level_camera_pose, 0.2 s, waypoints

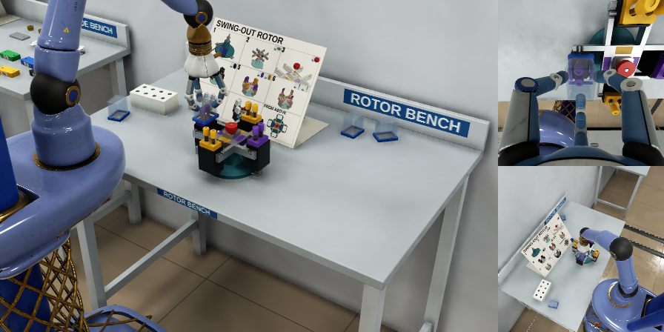R -127 773 1554, 1 100 3, 39 3 -92, 42, tips 0 -30 146, 26 15 146, -24 13 146. Base. Camera 943, 0 53 85, 100 1 0
R468693638501600503539503408042t500500500i500500500m500500500 B500500500

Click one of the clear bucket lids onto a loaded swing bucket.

R468694638501600503539503408027t501518493i481484491m514491494
